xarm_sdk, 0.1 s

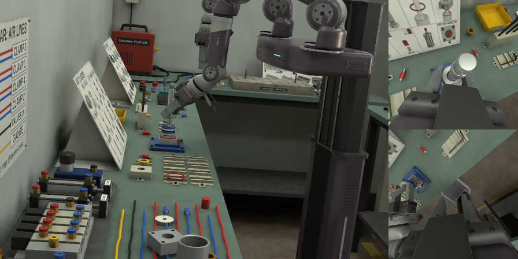R 281 -274 272, 0 0 -100, -66 -75 0, 40. L 441 -127 122, 53 -44 -73, -64 -77 0, 47. Base. Camera 929 1860 543, -27 -93 -22, -96 26 9
right.set_servo_cartesian([281.4, -274.5, 272.0, 180.0, 0.1, -41.3])
right.set_gripper_position(358)
left.set_servo_cartesian([440.6, -126.9, 122.1, -179.9, -43.3, -39.6])
left.set_gripper_position(429)
base.move(0.0, 0.0, 0.0)

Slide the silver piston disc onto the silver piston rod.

right.set_servo_cartesian([281.4, -274.4, 272.0, 180.0, 0.1, -41.3])
left.set_servo_cartesian([438.8, -125.7, 102.1, -179.9, -43.4, -39.5])
left.set_gripper_position(339)
base.move(0.0, -0.1, 0.0)
